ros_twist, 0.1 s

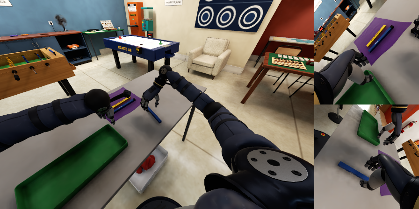R 552 -220 53, 0 0 -100, -12 99 0, 46, tips 15 16 124, 21 77 125, 4 77 125, -13 78 122, -28 80 109. L 546 9 79, -2 -1 -100, -99 -12 2, 40, tips 15 -19 124, 21 -74 125, 5 -74 125, -13 -75 122, -27 -76 110. Base. Camera 125 -37 490, 67 -34 -66, -46 -89 0

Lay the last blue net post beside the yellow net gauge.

right_twist: {linear: {x: 0.000, y: 0.000, z: 0.000}, angular: {x: 0.00, y: 0.00, z: 0.00}}
right_gripper: {position: 0.046}
right_thumb: {thumb_x: 0.000, thumb_y: 0.000, thumb_z: 0.000}
right_index: {index_x: 0.000, index_y: 0.000, index_z: 0.000}
right_middle: {middle_x: 0.000, middle_y: 0.000, middle_z: 0.000}
right_ring: {ring_x: 0.000, ring_y: 0.000, ring_z: 0.000}
right_little: {little_x: 0.000, little_y: 0.000, little_z: 0.000}
left_twist: {linear: {x: 0.000, y: 0.000, z: 0.000}, angular: {x: 0.00, y: 0.00, z: 0.00}}
left_gripper: {position: 0.040}
left_thumb: {thumb_x: 0.000, thumb_y: 0.000, thumb_z: 0.000}
left_index: {index_x: 0.000, index_y: 0.000, index_z: 0.000}
left_middle: {middle_x: 0.000, middle_y: 0.000, middle_z: 0.000}
left_ring: {ring_x: 0.000, ring_y: 0.000, ring_z: 0.000}
left_little: {little_x: 0.000, little_y: 0.000, little_z: 0.000}
cmd_vel: {linear: {x: 0.000, y: 0.000}, angular: {z: 0.00}}
